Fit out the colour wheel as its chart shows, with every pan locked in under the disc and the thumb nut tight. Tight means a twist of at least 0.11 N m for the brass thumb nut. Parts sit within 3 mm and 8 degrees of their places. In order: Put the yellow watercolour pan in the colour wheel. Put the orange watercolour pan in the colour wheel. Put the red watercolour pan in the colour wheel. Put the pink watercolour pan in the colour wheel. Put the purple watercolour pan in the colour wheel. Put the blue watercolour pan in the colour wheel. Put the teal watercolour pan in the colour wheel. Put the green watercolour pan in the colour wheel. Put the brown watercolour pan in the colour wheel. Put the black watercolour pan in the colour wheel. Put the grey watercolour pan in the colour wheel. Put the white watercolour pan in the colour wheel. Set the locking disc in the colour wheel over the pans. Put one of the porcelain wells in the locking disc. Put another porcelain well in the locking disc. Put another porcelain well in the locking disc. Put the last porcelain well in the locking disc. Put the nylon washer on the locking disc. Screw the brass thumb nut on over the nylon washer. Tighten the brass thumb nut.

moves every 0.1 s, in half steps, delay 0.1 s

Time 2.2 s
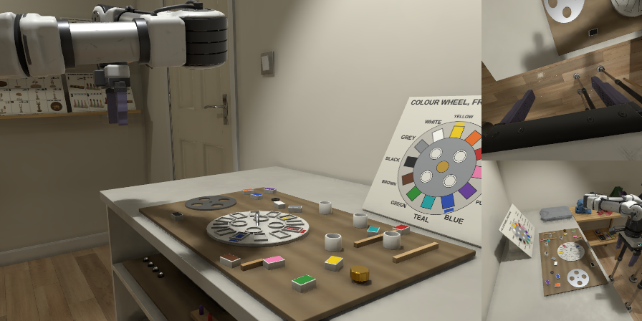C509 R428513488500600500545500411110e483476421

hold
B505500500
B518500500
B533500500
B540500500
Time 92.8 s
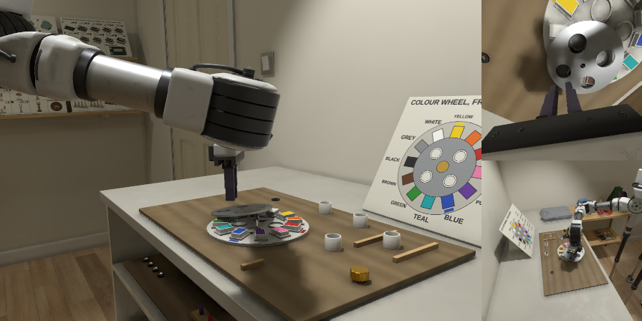C509 R493556471500600500482500402023e499505382

R500500500500500500528
hold
hold
hold
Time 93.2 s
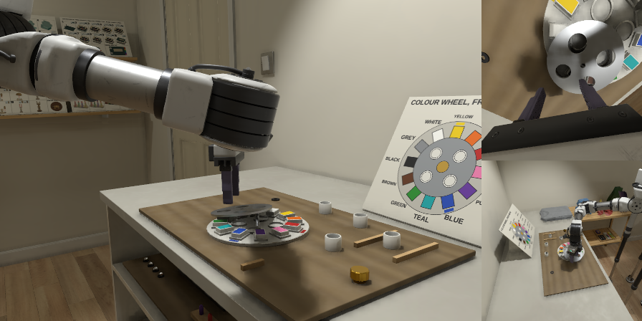C509 R493556471500600500482500402065e499505381

R502488496495500497500
R505478489490498493500
R516480466486490491500
R523492445485482493500e503468470
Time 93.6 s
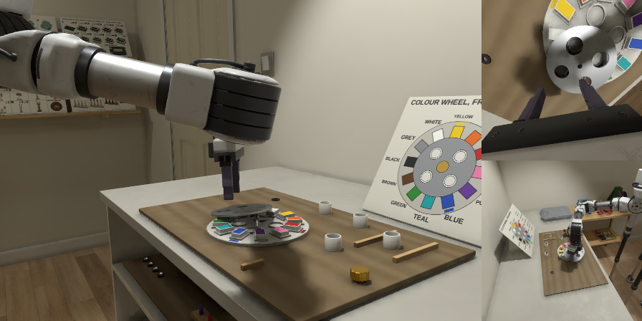C509 R494554469503600496483496402065e499503382

R523502440485482493500e504454469
R517508455485488493500e507446481
R509508476491494496500e504464495
hold
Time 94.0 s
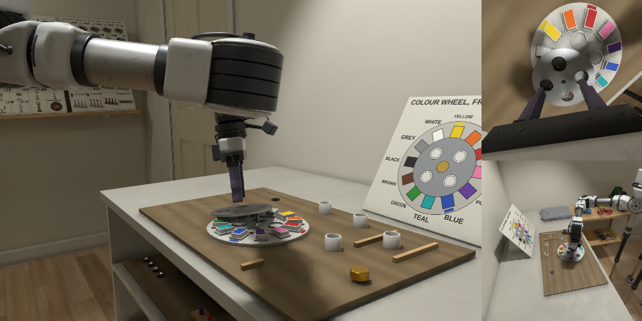C509 R498554459509599486493487401065e500495377

hold
R500500500
hold
R500502500
R500506500499500502500
R500512500
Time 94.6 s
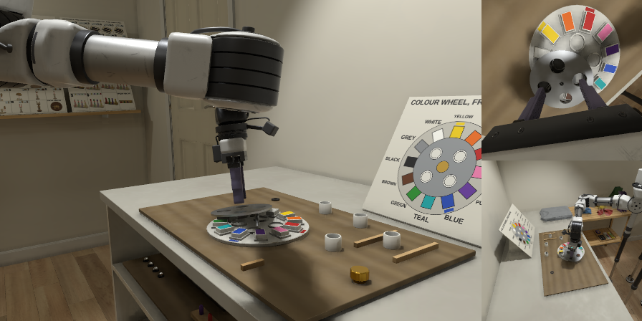C509 R498555459509599486493487401065e500493377

R501516498
R502518496
R502518496
R501514498
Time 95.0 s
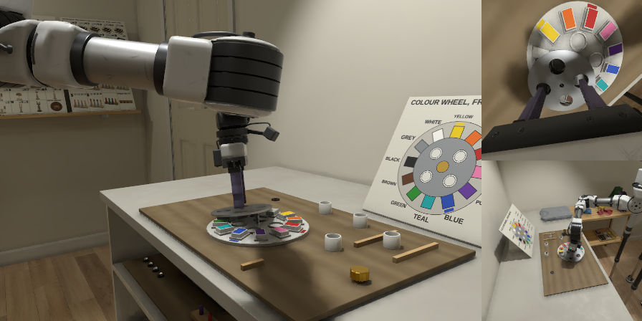C509 R498557458508599486493486401065e500495377

R501508498
hold
R500500500
R499500502500500500460
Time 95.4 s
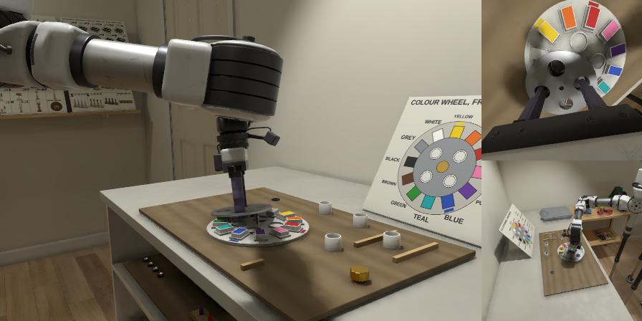C509 R499559458508599486493486401065e500496377

R499500502500500500460
R500500500500500500460
R500500500500500500460
R500500500500500500490
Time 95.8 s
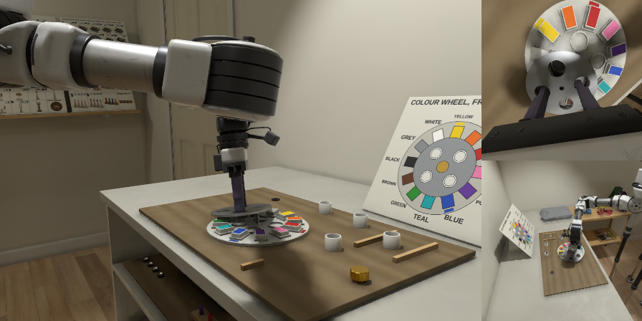C509 R499559458508599486493486401052e500496377

R500500500500500500490
R500500500500500500490
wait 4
R500482500504500502500
R500468500509500504500
R507464490511504505500
R515476478511510505500
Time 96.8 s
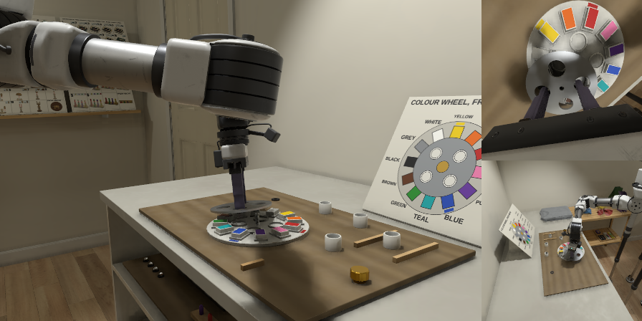C509 R499556458507599488493489401052e500495375

R530488454511520505500e480500438
R541500440511526505500e473502421
R536510446509522504500e472512432
R521518468509514504500e477520454
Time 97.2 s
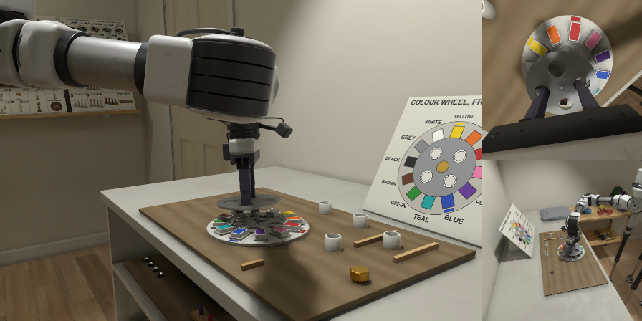C509 R504553450502600496482496402052e496496363

R508514488505506503500
R504506495
hold
hold
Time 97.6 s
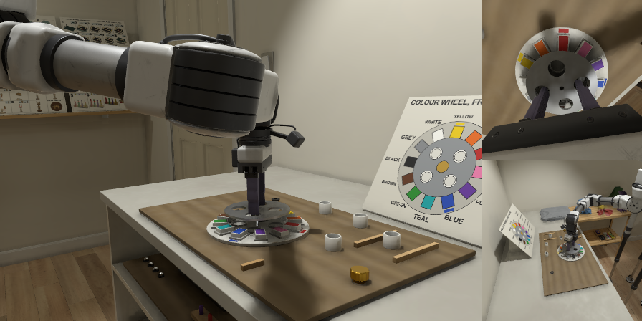C509 R507556446500600500476500403052e493498357

hold
R500502500
R500506500
R500508500
R500510500
R500510500
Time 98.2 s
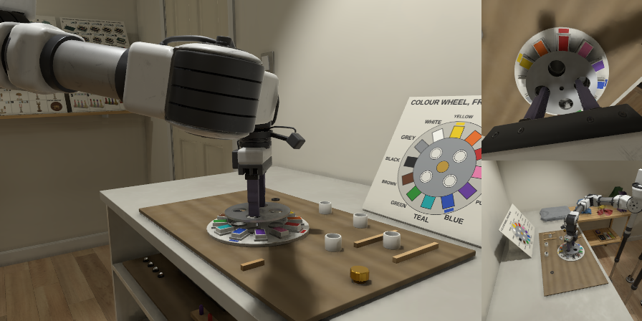C509 R507557446500600500476500403052e493499357

R500512500
R500510500
R500512500
R500510500
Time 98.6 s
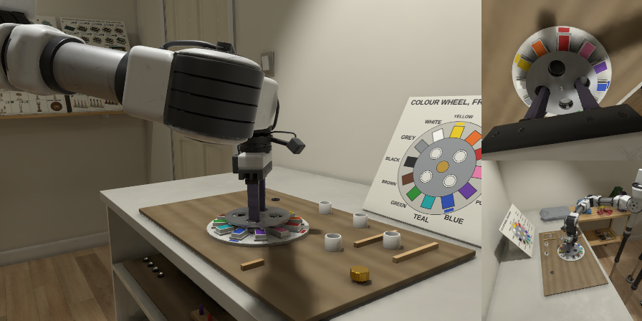C509 R507559446500600500476500403052e493500357

hold
hold
R500502500500500500514
hold
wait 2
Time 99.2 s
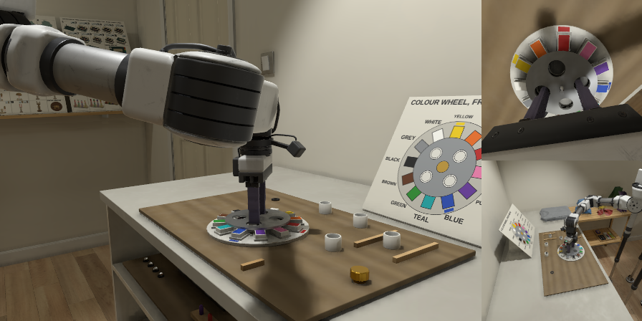C509 R507561446500600499476499403052e493501358

hold
hold
hold
hold
R503482497
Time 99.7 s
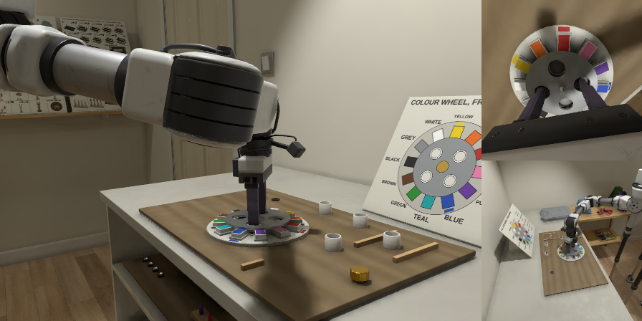C509 R507561446500600500476500403066e493501357

R511468490
R537466464
R564478437500500500473e482476454
R585490416e474480446
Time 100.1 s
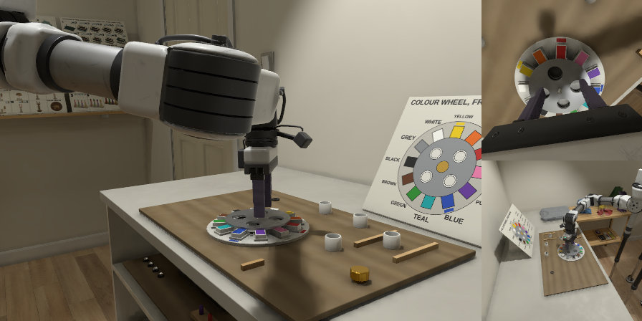C509 R511556442500600500476500403066e492499355

R593496409e473488450
R596500408e475490458
R590504414e481490469
R569510433e486494478
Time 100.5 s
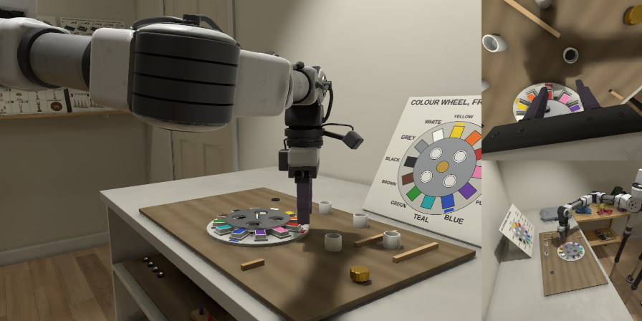C509 R530555424500600500476500403046e487496346

R544514457
R521512479
hold
hold
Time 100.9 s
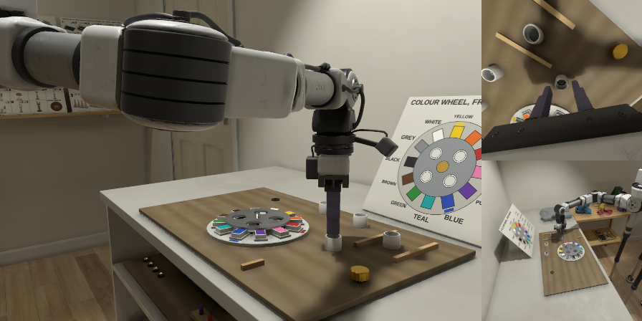C509 R538557416500600500476500403039e485495343

hold
hold
R500508500
R500518500500502500500
R500524500
